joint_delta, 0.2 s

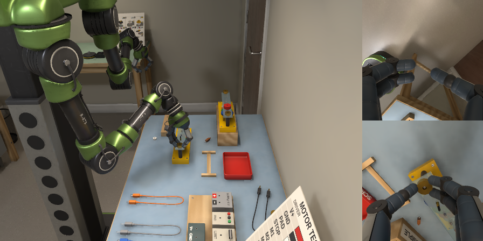R joints -54 4 111 -40 -103 -115, 376 66 97, 0 0 -100, -90 44 0, 16, tips 0 -16 145, 12 17 146, -12 17 146. L joints 95 22 94 35 -95 127, 100 759 142, 0 0 -100, 85 53 0, 22, tips 0 20 130, 12 -19 130, -12 -19 131. Torso joints 596. Base. Camera 499 -1005 851, -9 85 -51, 100 7 -5

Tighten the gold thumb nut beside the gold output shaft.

R499506494493484518485t500515493i500487495m500486495 L500500499500500500501t500500500i500500500m500500500 B500500500
